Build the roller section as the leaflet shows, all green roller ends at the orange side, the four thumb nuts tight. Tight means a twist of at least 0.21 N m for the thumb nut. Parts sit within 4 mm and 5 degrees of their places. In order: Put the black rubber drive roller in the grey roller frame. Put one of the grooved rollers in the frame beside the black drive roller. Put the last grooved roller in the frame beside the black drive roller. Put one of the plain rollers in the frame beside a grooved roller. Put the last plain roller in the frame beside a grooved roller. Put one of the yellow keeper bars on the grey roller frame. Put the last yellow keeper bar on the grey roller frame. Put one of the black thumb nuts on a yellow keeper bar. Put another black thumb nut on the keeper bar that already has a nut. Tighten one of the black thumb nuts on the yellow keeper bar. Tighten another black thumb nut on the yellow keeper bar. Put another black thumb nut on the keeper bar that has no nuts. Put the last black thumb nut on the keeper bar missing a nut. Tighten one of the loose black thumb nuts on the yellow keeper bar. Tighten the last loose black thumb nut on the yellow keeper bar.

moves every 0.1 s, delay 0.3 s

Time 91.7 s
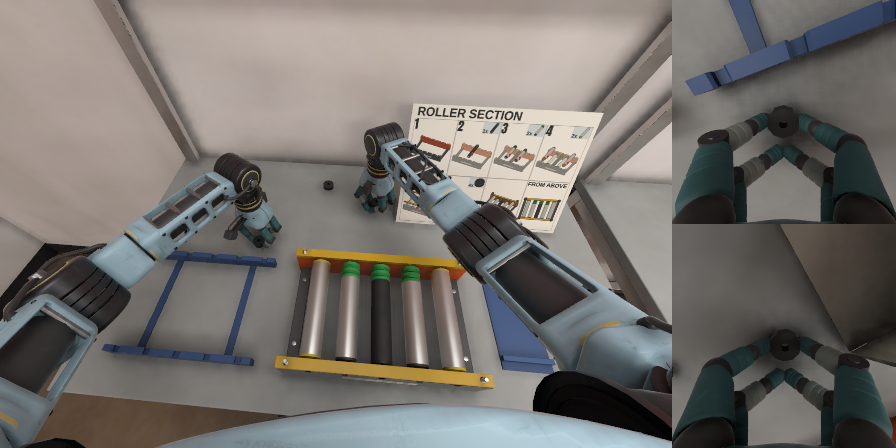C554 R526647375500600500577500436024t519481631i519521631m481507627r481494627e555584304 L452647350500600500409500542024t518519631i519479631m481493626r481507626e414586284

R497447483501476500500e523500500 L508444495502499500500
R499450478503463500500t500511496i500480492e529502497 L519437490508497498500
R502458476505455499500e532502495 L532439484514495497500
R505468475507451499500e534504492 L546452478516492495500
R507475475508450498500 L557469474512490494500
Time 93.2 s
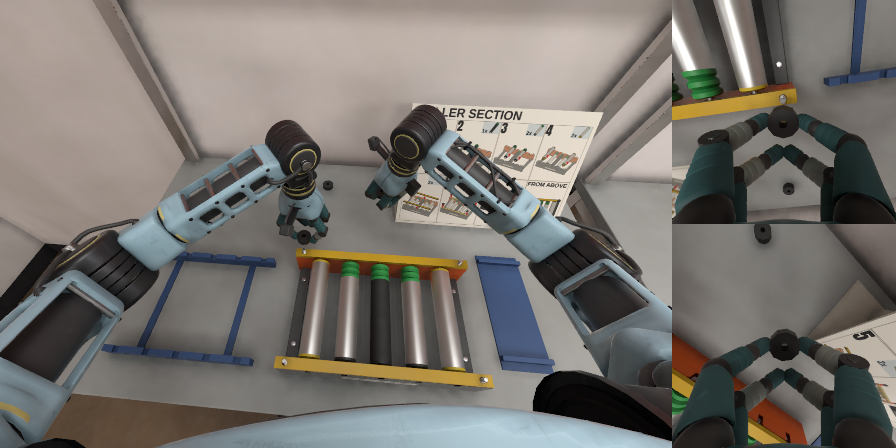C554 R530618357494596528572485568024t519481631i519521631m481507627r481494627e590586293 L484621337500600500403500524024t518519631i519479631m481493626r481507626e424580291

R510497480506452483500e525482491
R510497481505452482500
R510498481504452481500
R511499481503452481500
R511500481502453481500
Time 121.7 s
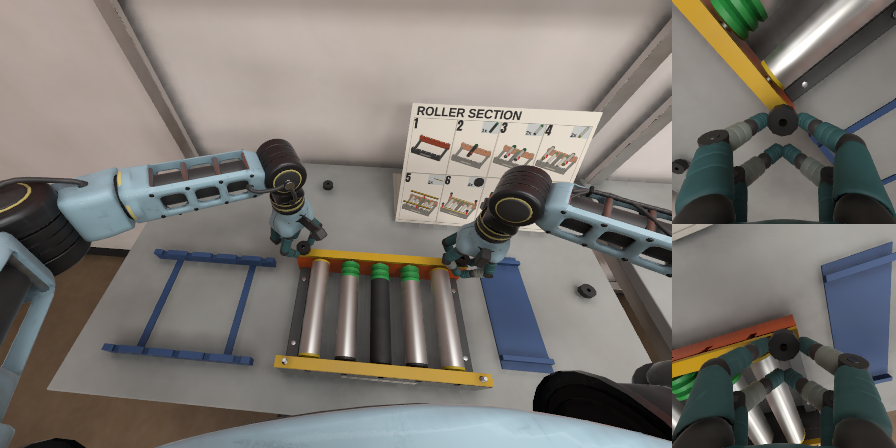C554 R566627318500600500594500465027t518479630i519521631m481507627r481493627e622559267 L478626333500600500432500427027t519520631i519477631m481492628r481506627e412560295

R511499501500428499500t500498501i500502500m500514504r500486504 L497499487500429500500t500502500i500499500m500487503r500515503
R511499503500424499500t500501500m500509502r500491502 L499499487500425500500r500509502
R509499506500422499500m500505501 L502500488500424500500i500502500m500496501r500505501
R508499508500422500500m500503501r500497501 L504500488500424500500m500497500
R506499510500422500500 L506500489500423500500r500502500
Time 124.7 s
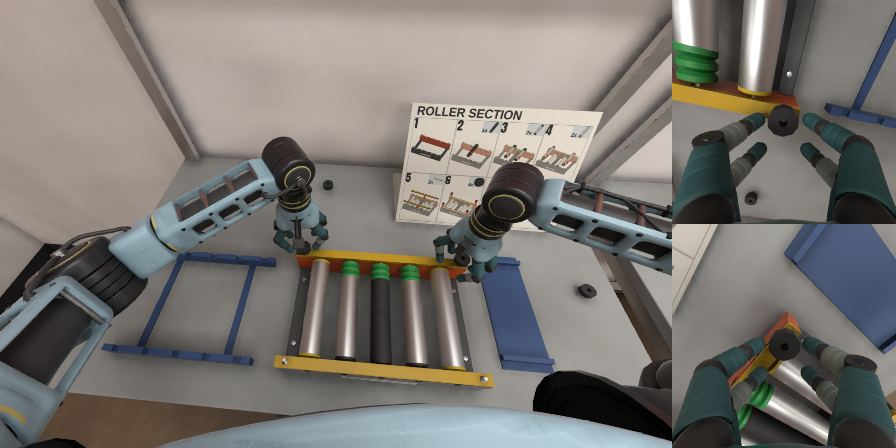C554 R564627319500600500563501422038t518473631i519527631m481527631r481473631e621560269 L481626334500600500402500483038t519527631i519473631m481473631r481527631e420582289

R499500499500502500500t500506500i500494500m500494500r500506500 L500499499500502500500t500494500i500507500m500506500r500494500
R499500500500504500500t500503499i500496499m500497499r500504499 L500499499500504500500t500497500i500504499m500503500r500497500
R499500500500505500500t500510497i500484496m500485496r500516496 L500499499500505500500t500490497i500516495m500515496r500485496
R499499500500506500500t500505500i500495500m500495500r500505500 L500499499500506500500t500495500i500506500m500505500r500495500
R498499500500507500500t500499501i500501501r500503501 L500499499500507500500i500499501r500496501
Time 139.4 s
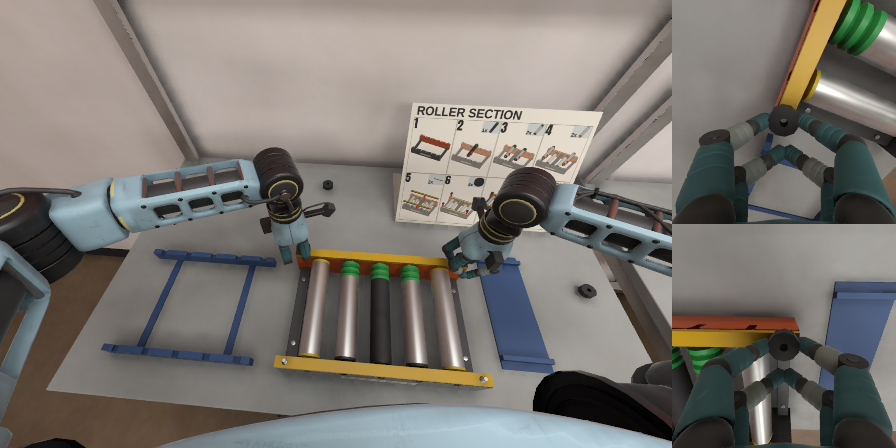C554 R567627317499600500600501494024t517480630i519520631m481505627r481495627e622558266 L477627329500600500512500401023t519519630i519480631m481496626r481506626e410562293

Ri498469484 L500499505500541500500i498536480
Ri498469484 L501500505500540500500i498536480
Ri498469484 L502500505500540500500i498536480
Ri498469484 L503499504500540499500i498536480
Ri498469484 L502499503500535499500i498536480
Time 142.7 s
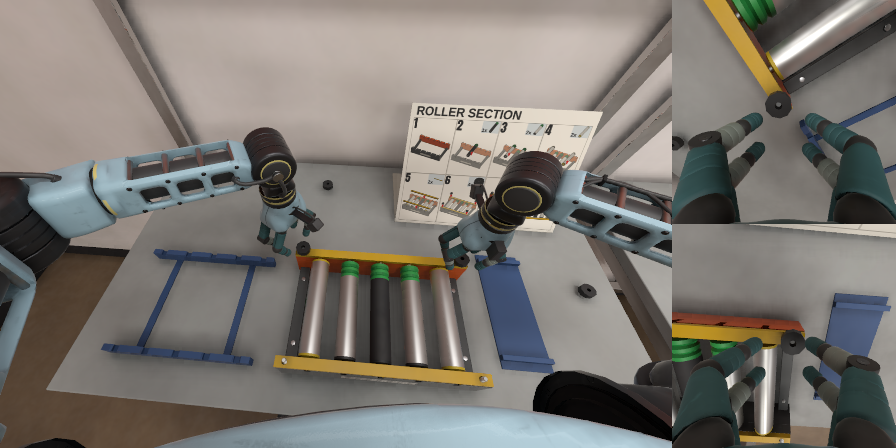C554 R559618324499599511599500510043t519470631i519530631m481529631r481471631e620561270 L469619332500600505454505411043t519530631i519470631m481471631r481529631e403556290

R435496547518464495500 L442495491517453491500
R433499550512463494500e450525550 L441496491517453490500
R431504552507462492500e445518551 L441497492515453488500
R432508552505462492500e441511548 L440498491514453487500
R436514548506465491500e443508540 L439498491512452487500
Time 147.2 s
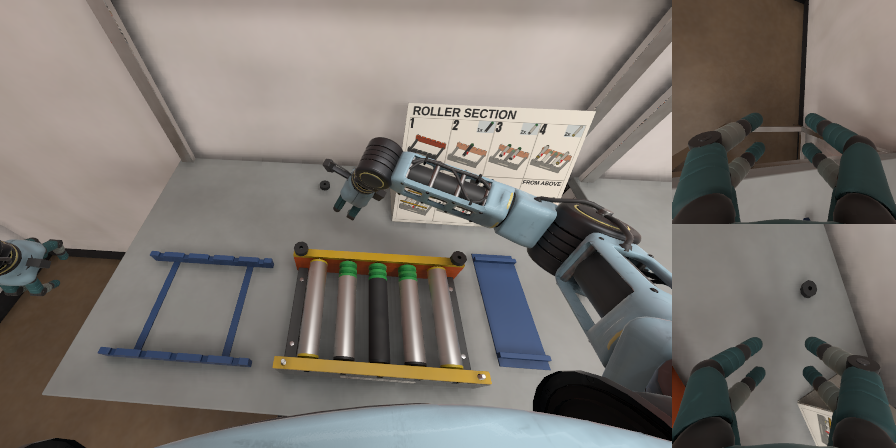C554 R509626364483589542545469584043t519470631i519530631m481529631r481471631e588578301 L344633320466589531503468595043t519530631i519470631m481471631r481529631e374552235

L501499499 B500474431
B499472425
R502499498 B499471421
B499470418
B500470417
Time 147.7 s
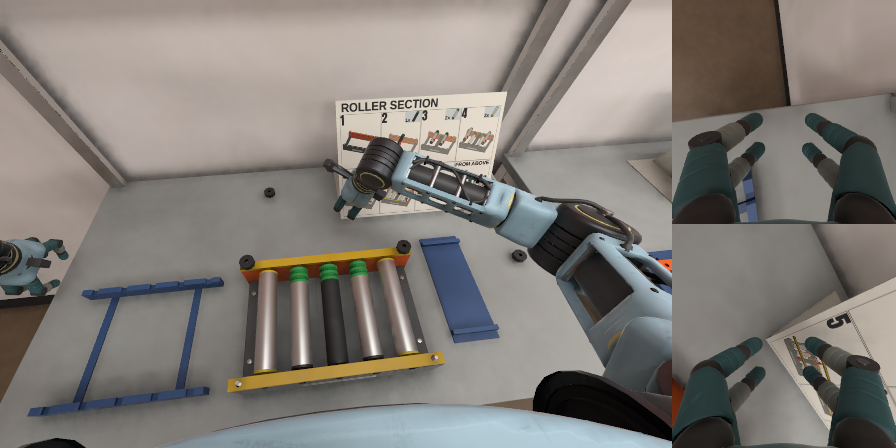C554 R509627364482589542545469584043t519470631i519530631m481529631r481471631e585578301 L343633320466589530503469595043t519530631i519470631m481471631r481529631e373552233

B500470419
B500471422
B499473427
B500476434
B500478442
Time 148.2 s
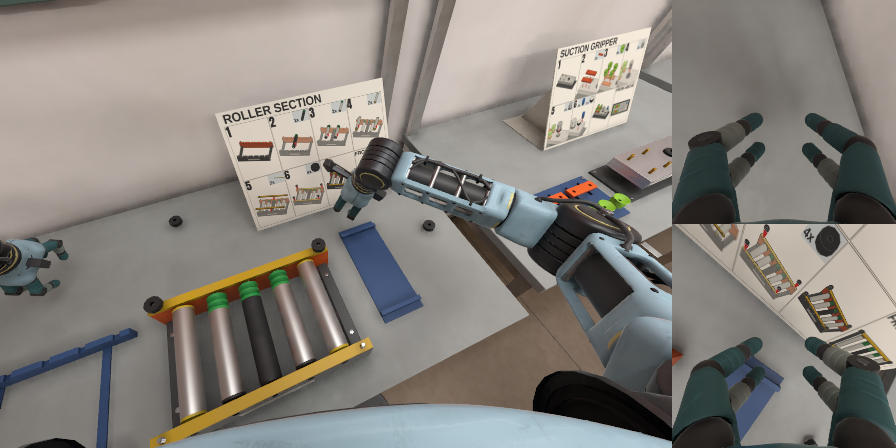C554 R509627364482589542545469584043t519470631i519530631m481529631r481471631e588578299 L343632320466589530503469595043t519530631i519470631m481471631r481529631e374552237

B500482452
B500486462
B501491474
B501495485
hold
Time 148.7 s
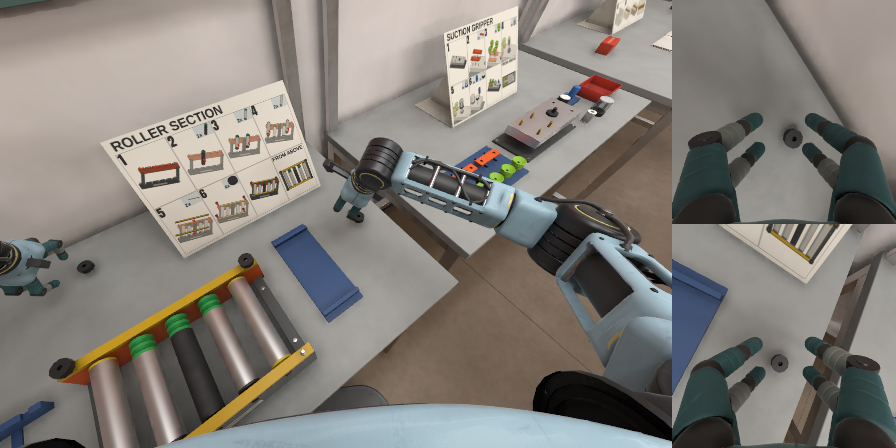C554 R509627364482589542545469584043t519470631i519530631m481529631r481471631e584578301 L343632320466589530503469595043t519530631i519470631m481471631r481529631e371552233

hold
hold
hold
hold
hold
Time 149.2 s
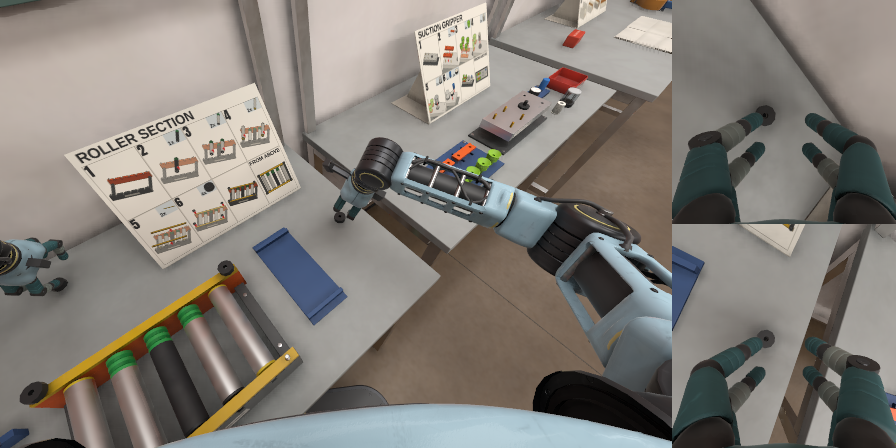C554 R509627364482589542545469584043t519470631i519530631m481529631r481471631e585579301 L343632320466589531503469595043t519530631i519470631m481471631r481529631e372552233

hold
hold
hold
hold
hold
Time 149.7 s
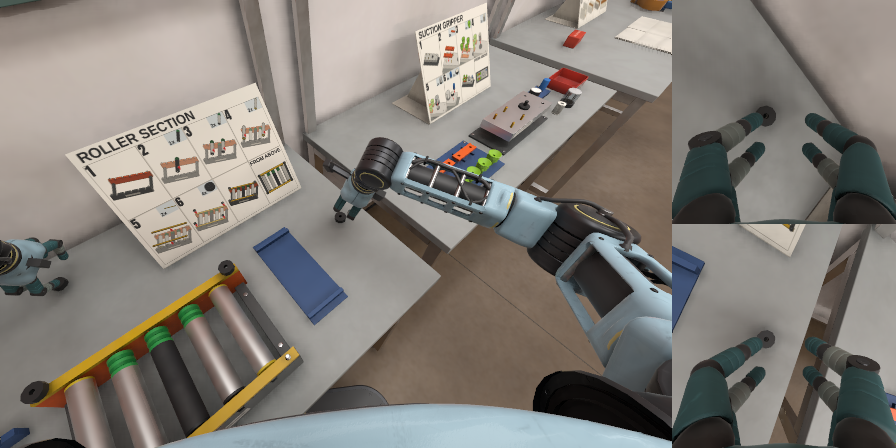C554 R509627364482589542545469584043t519470631i519530631m481529631r481471631e585579301 L343632320466589531503469595043t519530631i519470631m481471631r481529631e372552233

R500507499492503498500 L500503498494502495500
R498516499483507495500 L499508496488504488500
R496528499472512491500 L497515495479507480500
R494535498466515489500 L496520495475509475500
R494536497469513490500 L498522496477509476500
R496532496476510493500 L501523497483508481500
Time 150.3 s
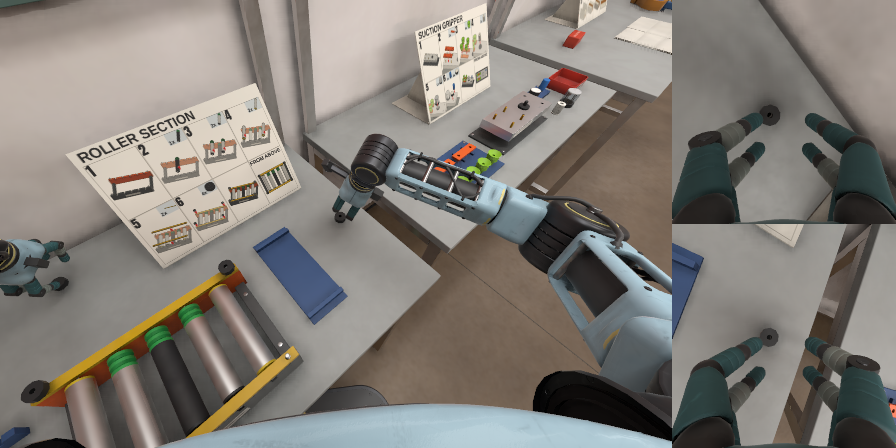C554 R508631365488595530549479585043t519470631i519530631m481529631r481471631e578579304 L342635319475594522504478598043t519530631i519470631m481471631r481529631e372554238

R499528496486506496500 L503522497490505489500
R501524496 L503520496
R502517497 L503514497
L502508498
L501503499500500500500
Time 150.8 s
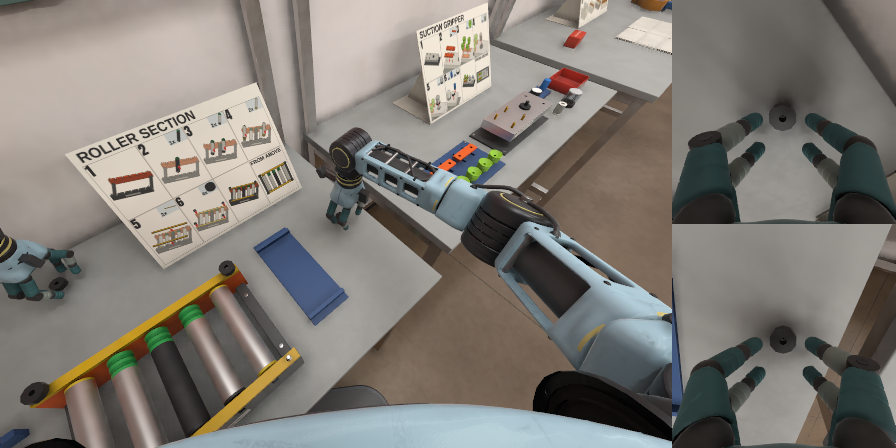C554 R507644363500600500559500581043t519470631i519530631m481529631r481471631e560579307 L343644317500600501510499599043t519530631i519470631m481471631r481529631e377561253

hold
hold
hold
R501499499t500506500i500494500m500494500r500506500 Lt500494500i500506500m500506500r500495501
Rt500512500i500488500m500488500r500512500 L501498499t500488500i500512500m500512500r500489501
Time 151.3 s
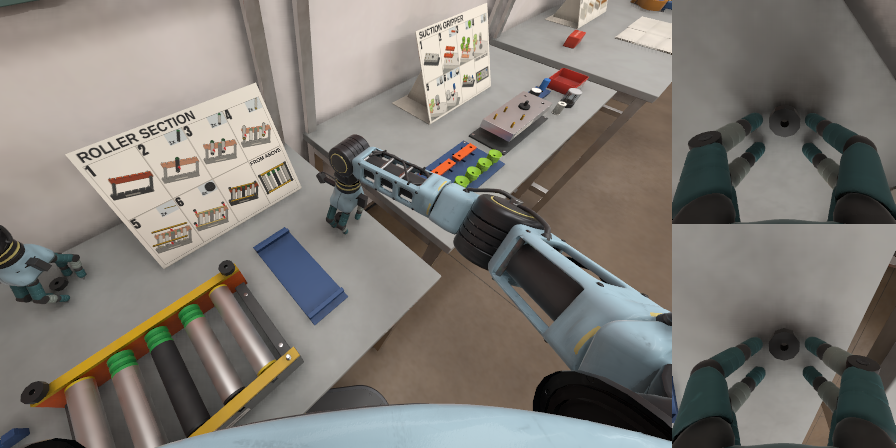C554 R507646363500600500559500581043t519470631i519530631m481529631r481471631e559580306 L343647317500600500511500599043t519530631i519470631m481471631r481529631e377563254

Rt500512500m500488500r500512500 Lt500487500i500512500m500513500r500489501
R501500500t500502500i500498500m500497500r500502500 L501499500t500497499i500503499m500504499r500497499
Rt500504498i500492498m500494498r500506498 Lt500495498i500508497m500507497r500493497
Rt500509496i500485494m500489495r500511495 Lt500491496i500516494m500512495r500488495
R501500499t500512496i500482494m500485494r500515494 Lt500488496i500519493m500515494r500484494
Ri500483494 Lt500489496i500518494r500488496
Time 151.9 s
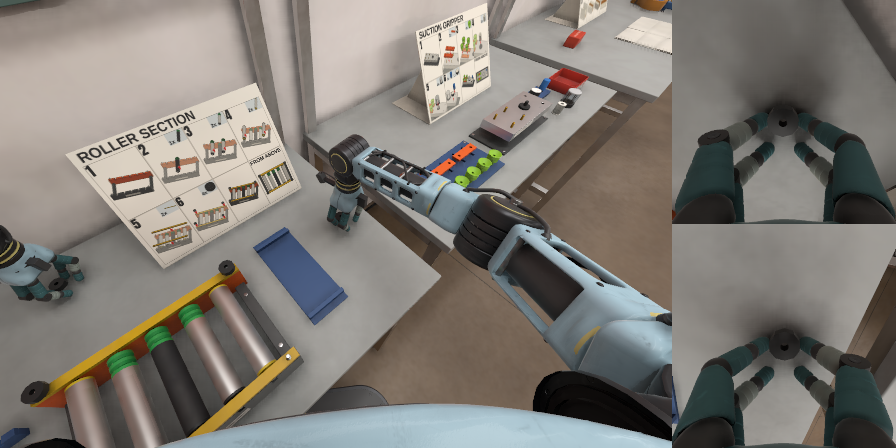C554 R507647363500600500559500581029t519478631i519523631m481519631r481480631e559580307 L343647317500600500511500599027t519521631i519478631m481482631r481520631e377563254

Rt500513496i500481493m500492497r500508497 Lt500488496i500519494m500508497r500492497
Rr500504499 Lm500504499r500496499
Rt500511497i500483495m500499500r500501501
Rt500507498i500489497m500505502r500495502
R501492499t500505499i500491498m500506503r500494503 L502491499
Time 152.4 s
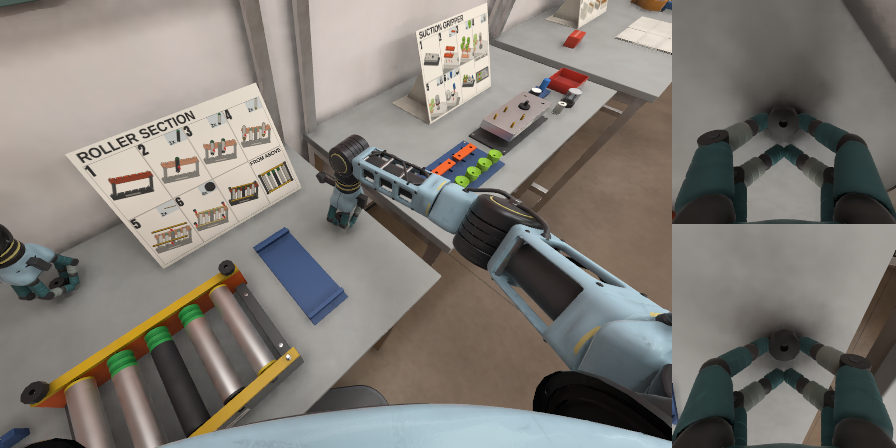C554 R507647363500600500559500581026t519479631i519522631m481506626r481493626e559580306 L343647317500600500511500599024t519519630i519479631m481494626r481507627e378563254

R501479499m500505502 L502478499
R501462496501494500500r500497501 L505460498500497501500
R500446491501484500500e517482507 L512442497501493501500
R499442486503471500500t500507499i500489497m500499500r500500499e521480507 L524433497505485504500
R499446482504461500500t500508498i500487496m500498499r500502499e523481505 L538432496510476508500
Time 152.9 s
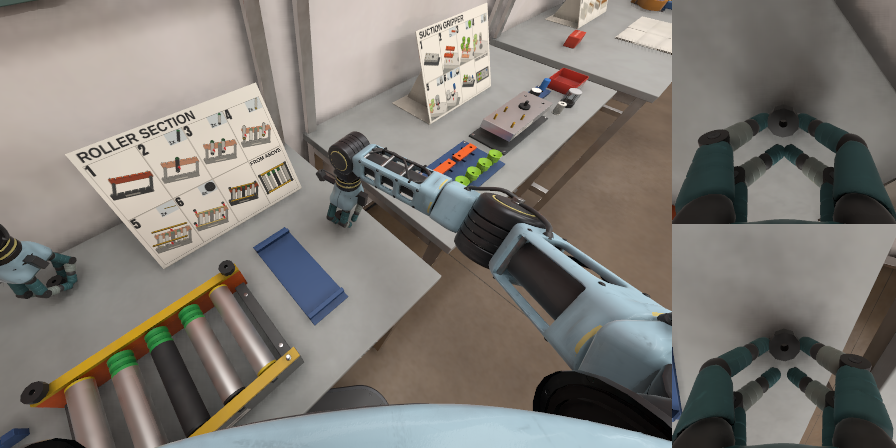C554 R507640362500600500557500582028t519479631i519522631m481512629r481488629e560578307 L343640317500600500509500600024t519519630i519479631m481494627r481507627e377560252

R499457479506455501500t500509497i500485495m500496498r500504498e524486503 L549442495517469512500
R499466477508452501500t500510497i500483495m500495498r500506498 L556455493523465513500
R499474477510451501500t500511497i500482494m500494498r500506498 L562467493527463510500
R498480477512450500500t500512496i500480493m500494498r500506498 L566477494529461505500
R498484477513450499500 L570485495527460497500
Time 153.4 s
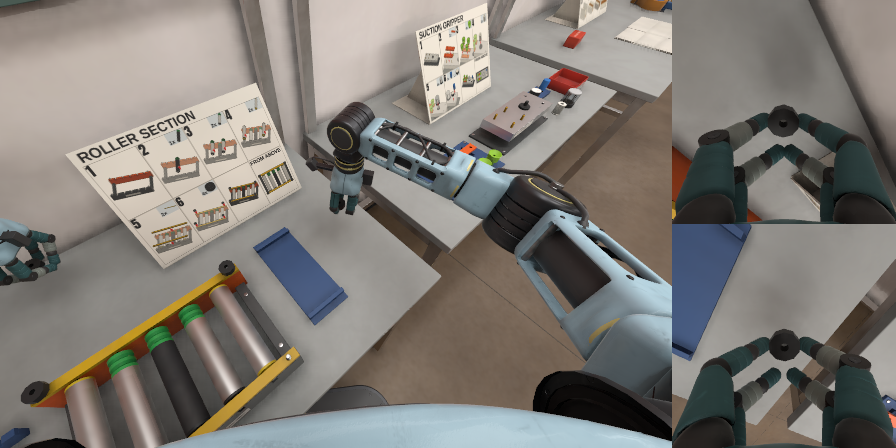C554 R506623357498600507514494599027t519479631i519522631m481509627r481491627e570572309 L356618316486598513481484597024t519519630i519479631m481494627r481507627e372550234

R498487477514451498500 L572492495522458488500
R498490477514451496500 L572497496515458481500
R498492477514451495500e519491496 L571501496507458476500
R498493478513451493500 L567504497498459474500
R498495478511452492500 L563506497489460474500
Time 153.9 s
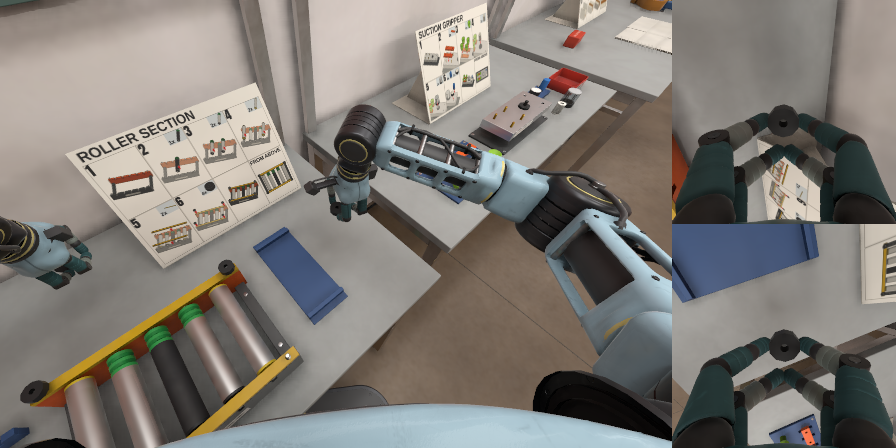C554 R504616348489597522444476580026t519480631i519522631m481506627r481493627e580571307 L384612315476591533430460559024t519519630i519479631m481494627r481507627e373547225

R498496478510452490500 L561507498483461476500
R498497478508452489500 L559507498480462479500e505514555
R497498478508452488500 L554509498482465484500e507513549
R497499477507452487500 L545510498487471490500e508510540
R497499477507451487500 L532510498492480495500e506507527
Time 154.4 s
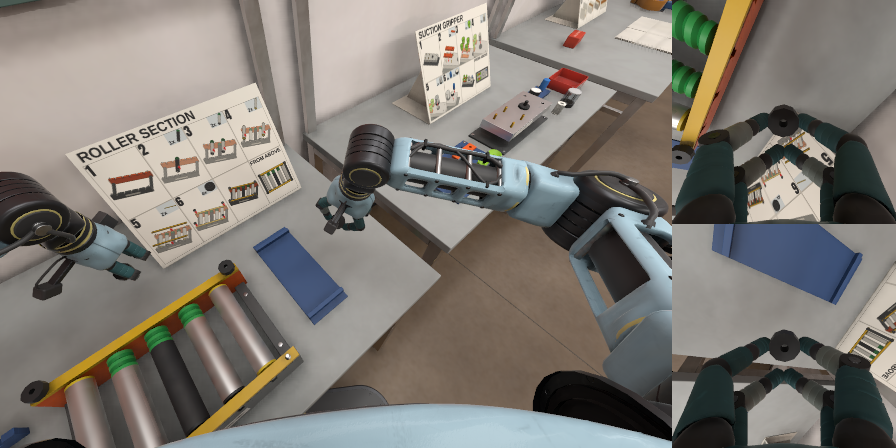C554 R503614340484595528406477524026t519480631i519522631m481506627r481493627e586567306 L408615314495599510401493515024t518519630i519479631m481494627r481507627e373552240

R497499477507451487500 L518506498
R498500477506451487500 L509503498499495499500
R497501478505452486500
R497502479503452486500
R497502479501452485500
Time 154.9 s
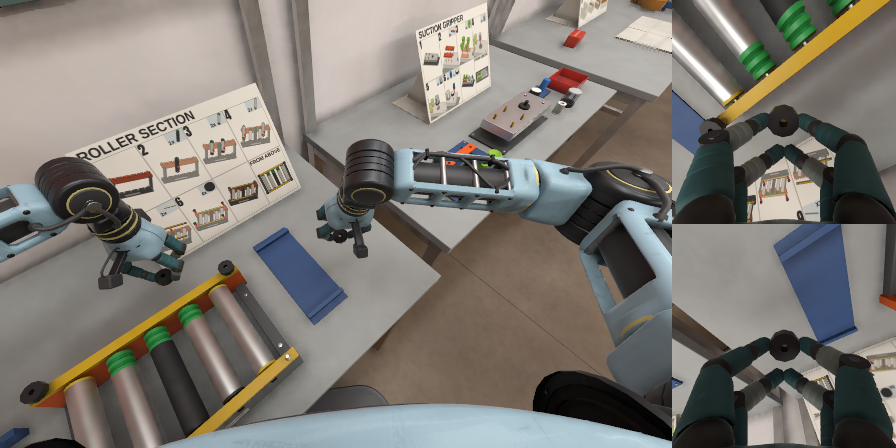C554 R502614331483595526409495459026t519480631i519522631m481506627r481493627e587564306 L418618313500600500400500493024t518519630i519479631m481494627r481507627e375554250

R497502479499451486500e490490506
R497502479497451486500e487489507
R497502479496451486500e487490507 Li500520492
R497502479495451487500e485492507
R497503479495451488500e483492507
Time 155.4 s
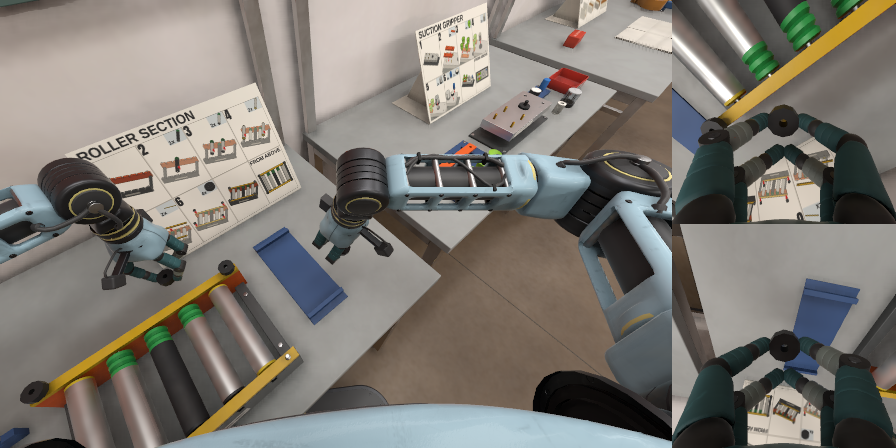C554 R500615324487597518448509415026t519480631i519522631m481506627r481493627e584560308 L418618313500600500400500493024t518519630i519479631m481494627r481507627e375555250

R497503479494451489500e484496506
R497503479495451490500e483495506
R497503479495450492500
R498503480496453494500
R498505482497459496500
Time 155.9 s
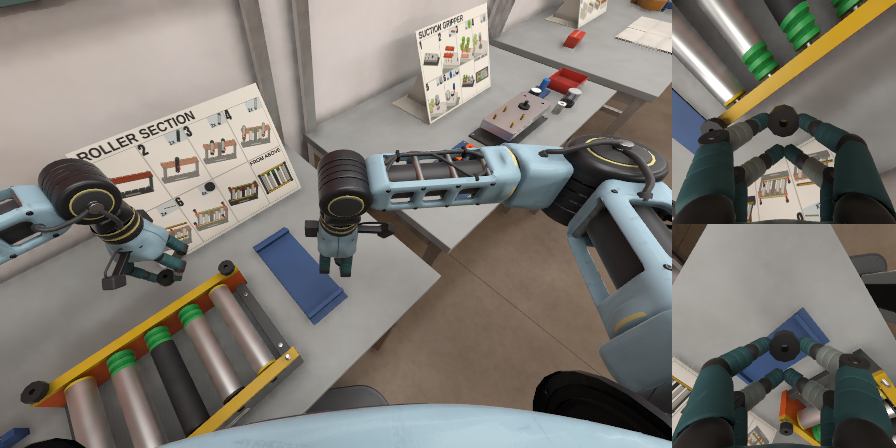C554 R499617315497600504519505402026t519480631i519522631m481506627r481493627e578558311 L418618313500600500400500493024t518519630i519479631m481494627r481507627e375555250

R499505486498469498500
hold
hold
Rt500509497i500482493m500499499r500501499
Rt500505499i500488496m500504502r500495502 L501499499
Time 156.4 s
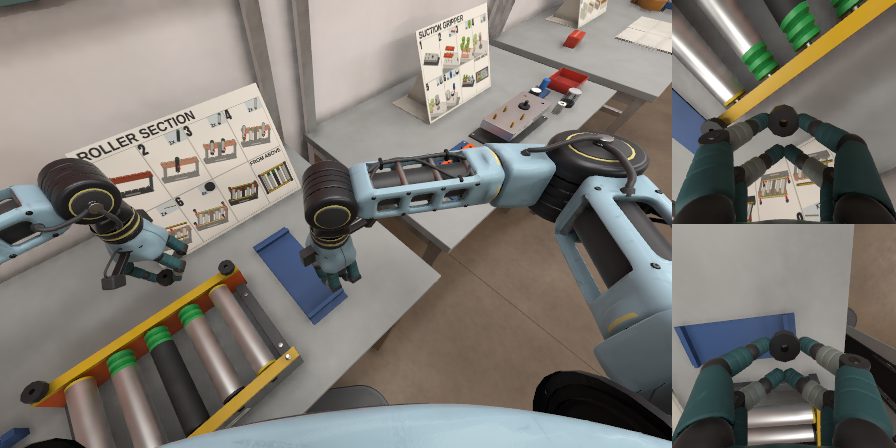C554 R498618310500600500560500420026t519480631i519522631m481506627r481493627e574557312 L418618313500600500400500493024t518519630i519479631m481494627r481507627e375555250

Rt500504499i500490497m500506502r500494502
Rt500505499
B499499503
B495498512
B489495526
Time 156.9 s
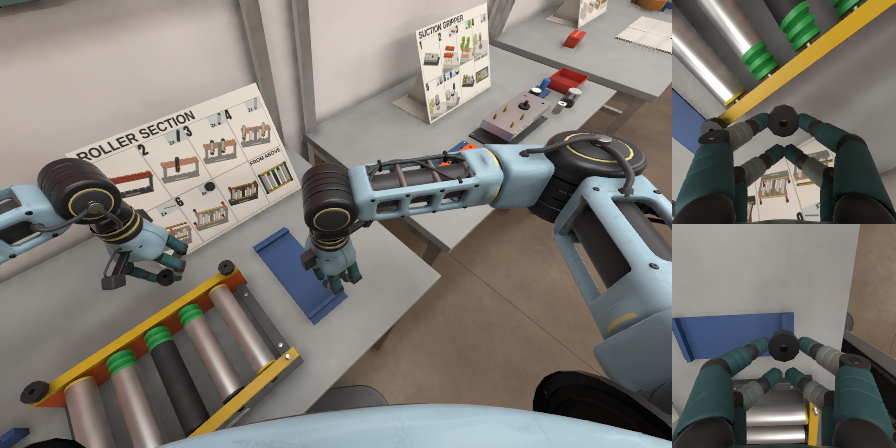C554 R498618309500600500562500422027t519478631i519522631m481511628r481489628e574558312 L418618313500600500400500493024t518519630i519479631m481494627r481507627e375555250

B484493540
B479490553
B475488563
R501499499500499500500 B472486570
B470485575
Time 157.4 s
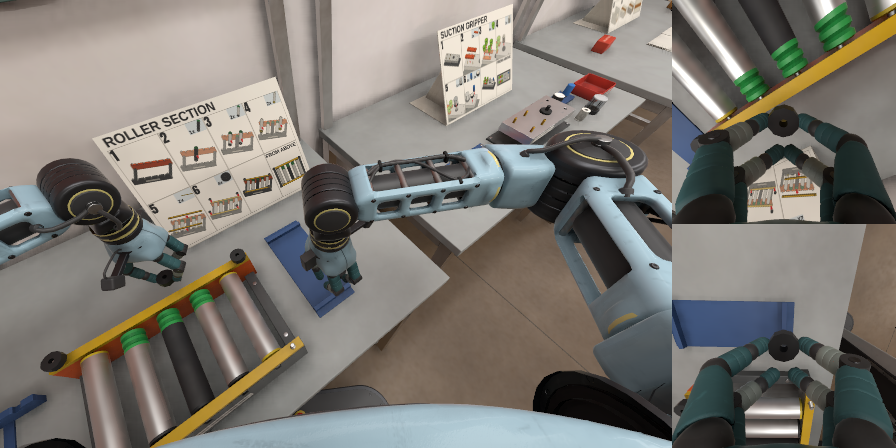C554 R498618309500600500562500421027t519478631i519521631m481512629r481488629e574557311 L418618312500600500400500493024t518519630i519479631m481494627r481507627e375554249

B469484578
B469484578
B470485574
B473486568
B476488560
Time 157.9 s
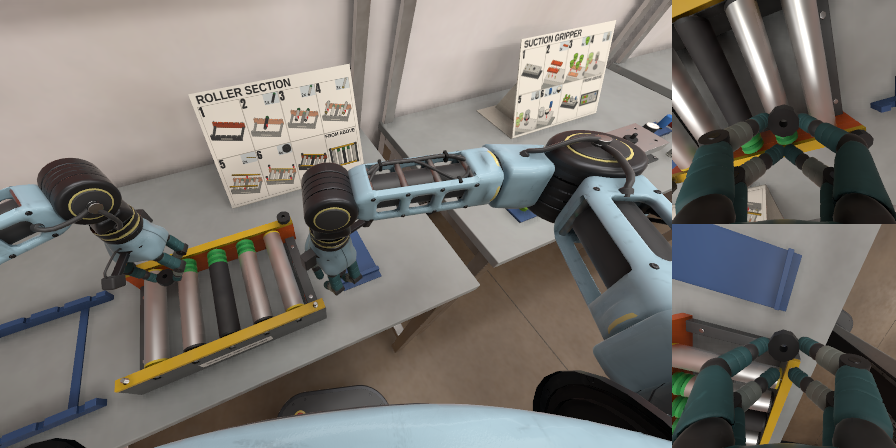C554 R498618309501600500563500422027t519478631i519521631m481512629r481487629e574557312 L418618313500600500400500493024t518519630i519479631m481494627r481507627e375555250

B480490550
B485493537
B491496523
B496498510
hold
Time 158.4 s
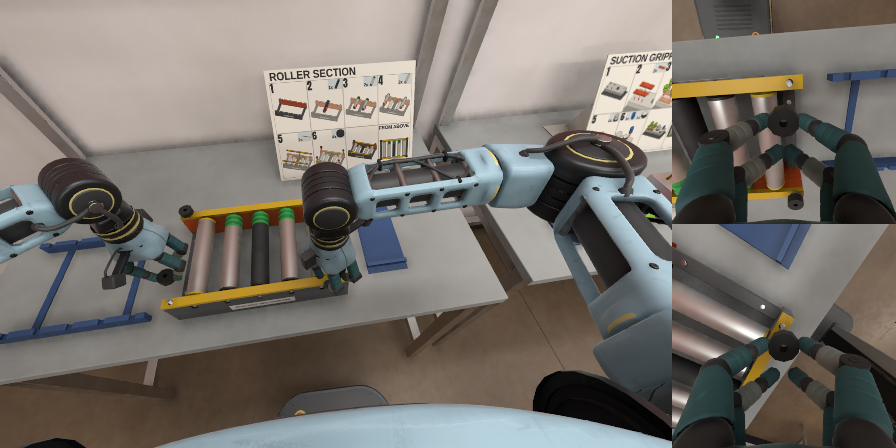C554 R498618310501600500563500422027t519478631i519521631m481512629r481487629e574558312 L418618313500600500400500493024t518519630i519479631m481494627r481507627e375555251

hold
hold
hold
hold
hold
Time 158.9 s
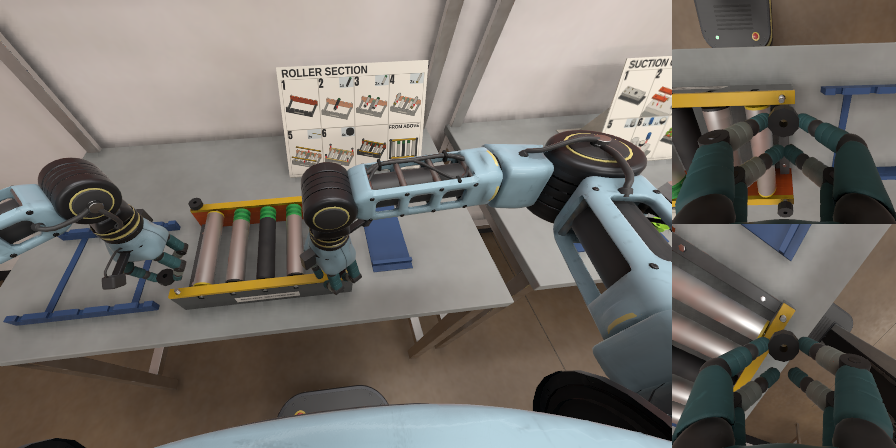C554 R498618309500600500563500422027t519478631i519521631m481512629r481487629e574557311 L418618313500600500400500493024t518519630i519479631m481494627r481507627e375555250

R501500499
hold
hold
Lt500489497
hold
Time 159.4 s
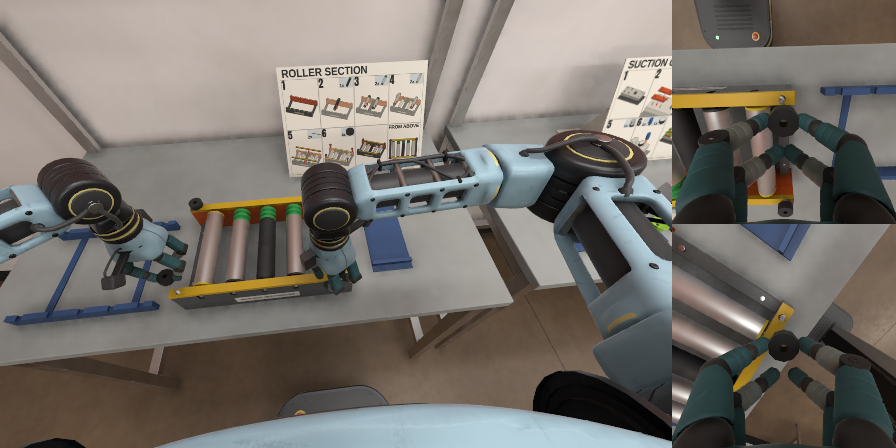C554 R498618309501600500563500422027t519478631i519521631m481512629r481487629e574557312 L418618313500600500400500493024t518519630i519479631m481494627r481507627e375555250

hold
hold
hold
hold
hold
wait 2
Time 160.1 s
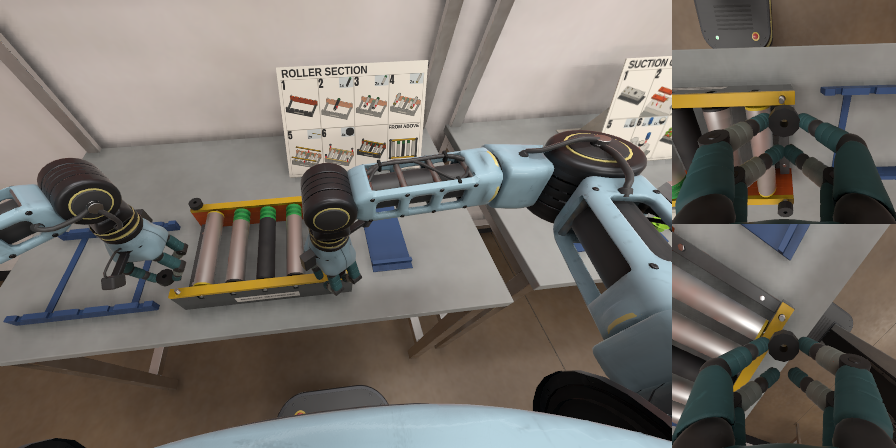C554 R498618309501600500563500422027t519478631i519521631m481512629r481487629e574557312 L418618313500600500400500493024t518520631i519480631m481494627r481507627e375555250

R502500500 L501500498
R503502501 L502502497
R505503502 L502504496
R506504503 L503505495
R506504503 L503505495
R506504504 L503505495
R506504504 L503505495
R506504504 L502506496
R506504503 L502506496
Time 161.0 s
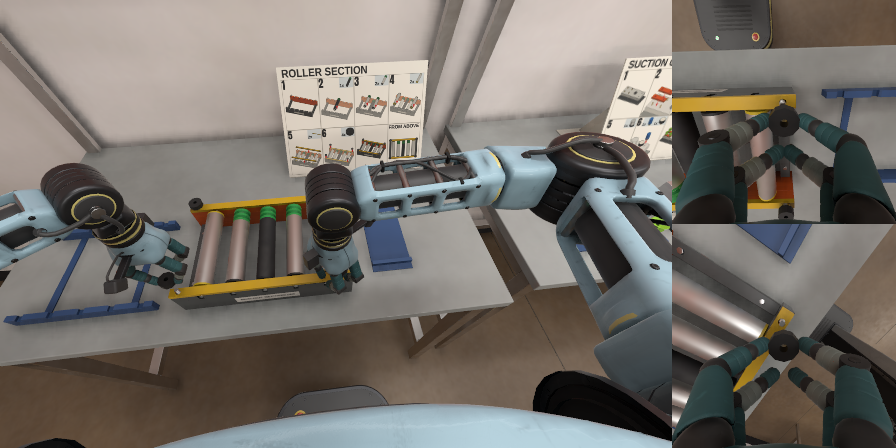C554 R499620310500600500563500422027t519478631i519521631m481512629r481487629e575558311 L418620312500600500400500493024t518520631i519480631m481494627r481507627e374555250

R506504503 L502506497
R505505503 L502506498
R504506502 L502506498
R503507501 L501507499
R502507499 L501507499
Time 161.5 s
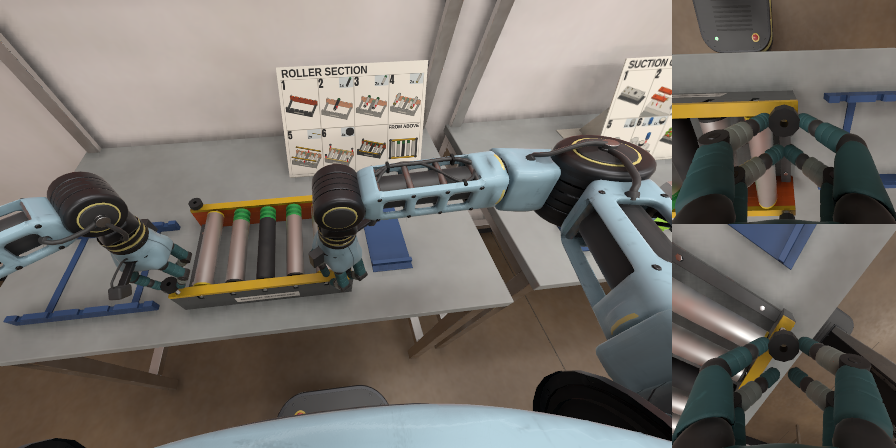C554 R501621312500600500563500422027t519478631i519521631m481512629r481487629e577559311 L419623310500600500400500493024t518520631i519480631m481494627r481507627e374555249

R501507499 L500506499
R501507499
R501506499
R501505499 L501500499
hold
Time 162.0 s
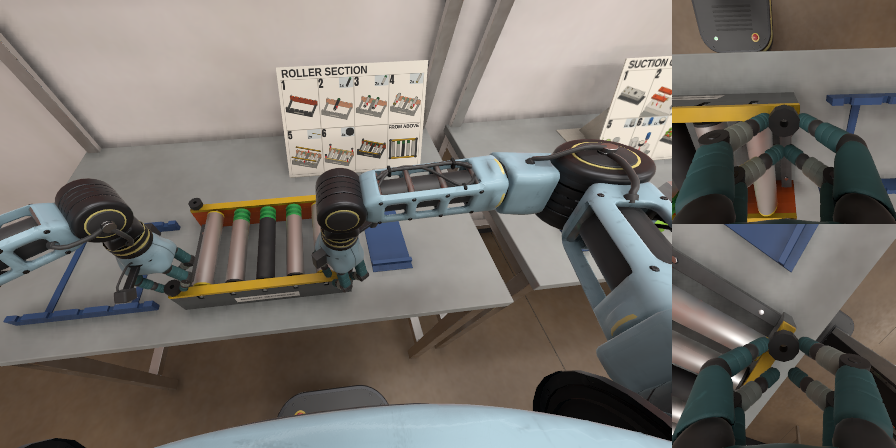C554 R502624313501600500563500422027t519478631i519521631m481512629r481487629e577560310 L419625310500600500400500493024t518520631i519480631m481494627r481507627e375556249

hold
Rt500507498i500490497m500499500r500501500
Rt500506498i500491497m500501500r500499500
hold
R501499499500505501500t500508498i500487496m500497499r500503499 L502499499500505500500t500484494i500526488m500510495r500491495
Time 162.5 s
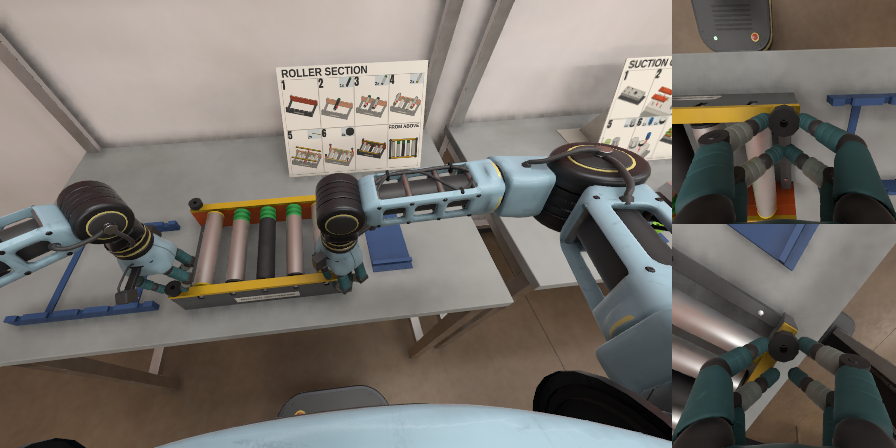C554 R502626313500600500563500422027t518478631i519521631m481512629r481487629e577561310 L419626310500600500400500493024t518520631i519480631m481494627r481507627e375556249

R500499501500516501500t500512497i500482494m500492497r500508497 L504499499500516500500t500480492i500531484m500515491r500485491
R499499503500531501500m500491497r500509497 L506499498500532500500i500532484m500515491
R499499505500549500500t500513496i500481493m500493497 L509499497500550500500t500478492i500533483m500516491r500484491
R499499507500562500500 L510499495500564500500r500484491
R500499508500570500500t500514495i500479491m500494497r500506497e498506499 L511499493500572500500
R502499509500573500500t500516494i500475490m500491496r500509496 L510499491500576500500
R504499509500574500500t500518493i500473488m500488494r500512494 L509499489500578500500t500480492i500532484m500514492r500486492
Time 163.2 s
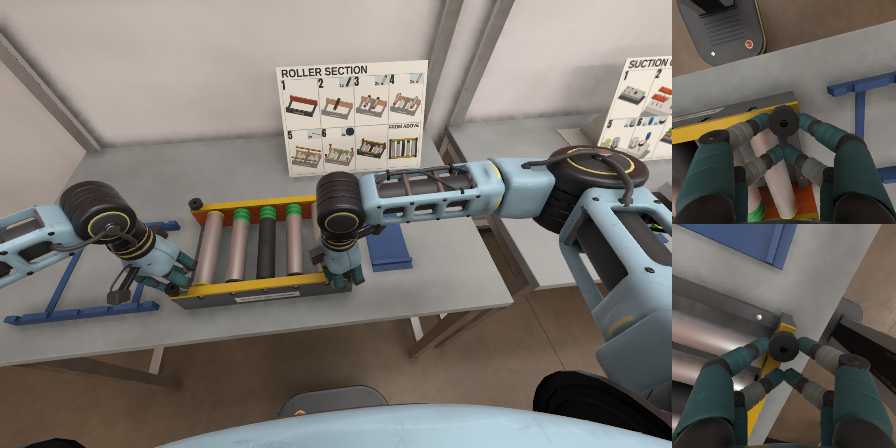C554 R501626314500600500523500403025t518479631i519521631m481506627r481493627e577562310 L421626310500600500407500537023t518519631i519480631m481495626r481506626e375557250

R505499508500575500500t500520492i500470485m500486492r500514492 L506499488500578500500i500531485m500513493r500486493
R507499507500575500500t500522491i500467483m500484490r500516490 L504499487500578500500t500481492i500530485r500487493
R508499506500575500500i500466482m500483490r500517490 L501499486500578500500
R510499504500575500500e507507496 L499499487500578500500t500481493i500529486m500512493r500488493e498494493
R510499503500575500500m500484490e508506496 L496499488500578500500
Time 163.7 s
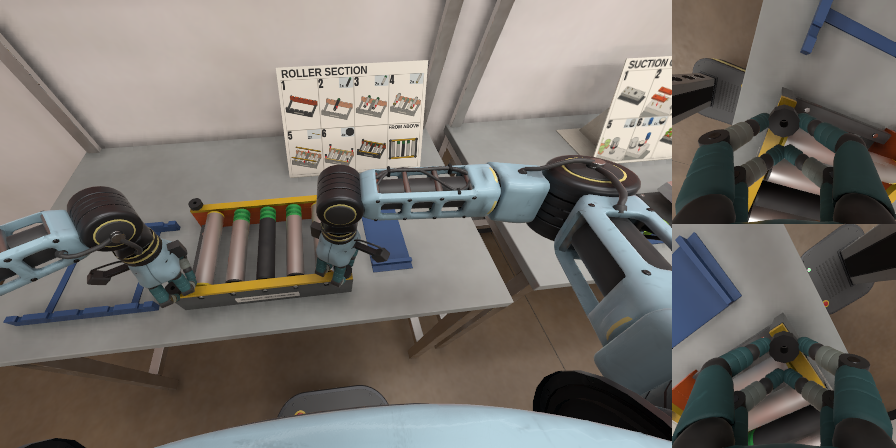C554 R502626317500600500439500421024t518480631i519520631m481505626r481494626e578566309 L424626307500600500474500597023t518519631i519480631m481495626r481506626e375557249

R511499501500575500500 L494499489500578501500t500481493i500529487r500488494
R511499499500575500500 L492499490500578501500m500512494
R511499497500575500500t500521491i500467483m500485491r500515491 L490499493500578501500i500528487
R510499495500575500500 L489499495499578500500m500511494
R509499494500575500500 L489499498499578500500
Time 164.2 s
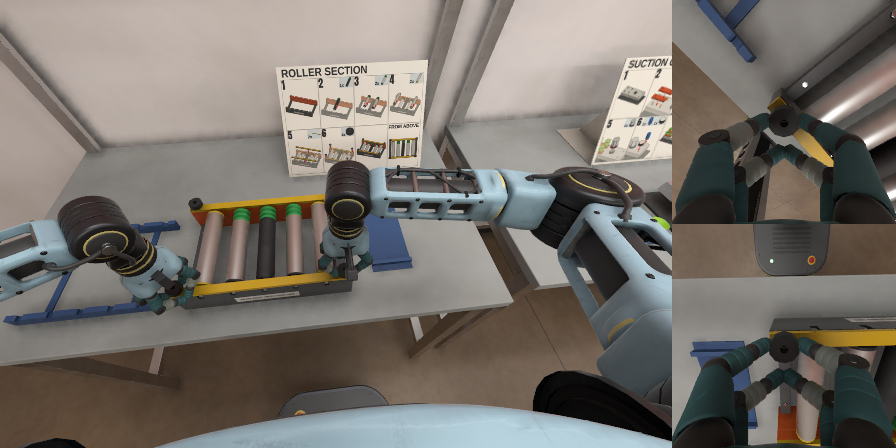C554 R505626319500600500402500520024t518481631i519520631m481505626r481495626e581569307 L422626302500600500578500562023t519520631i519480631m481495626r481506626e373554245

R508499492500575500500e506510493 L489499500500578500500
R506500491500575500500e506511493 L489499503500578500500t500482493r500489494
R505499490500575500500e503510494 L490499505500578500500i500527488
R503500490500575501500 L492499507500578500500
R501499490500575501500 L494499509500578500500
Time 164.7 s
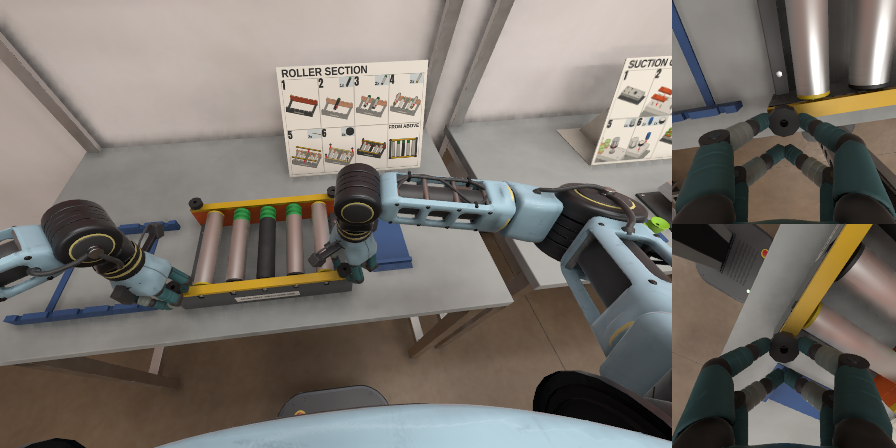C554 R508626317500600500456500590024t518480631i519520631m481505626r481494626e584573304 L418626302500600500596500473023t519520631i519480631m481495626r481506627e373554242

R499499490500575500500 L496499510500578500500
R497500491499575500500 L499499511501578500500
R496500492499575500500e492516495 L501499511501577500500
R496500493500566500500 L503499510501569500500e502500511
R497499495500546500500 L503499506500547501500e502499510
